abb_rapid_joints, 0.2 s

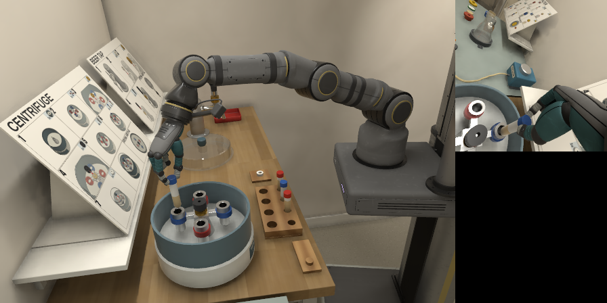R joints -29 56 6 27 12 65 -28, 569 372 213, 0 0 -100, 54 84 -1, 7, tips 13 25 104, 13 52 105, 5 38 53. Torso joints 529. Base. Camera 339 905 563, 17 -87 -47, -99 -15 -9
MoveAbsJ [-29.1,56.1,5.9,26.6,11.8,64.5,-28.4], vmax, fine, tool0;
g_MoveTo 7.0;
Set_thumb [12.9,25.0,104.3];
Set_index [12.9,51.6,105.4];
Set_middle [5.4,37.6,53.1];
Set_torso [529.2];
Set_base [0.0,0.0,0.0];

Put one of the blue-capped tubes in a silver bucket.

MoveAbsJ [-29.6,57.4,5.8,24.3,11.7,65.2,-28.0], vmax, fine, tool0;
g_MoveTo 0.0;
Set_thumb [13.7,34.0,101.9];
Set_index [14.1,42.0,102.4];
Set_middle [5.4,37.6,53.0];
Set_base [0.0,0.1,0.0];
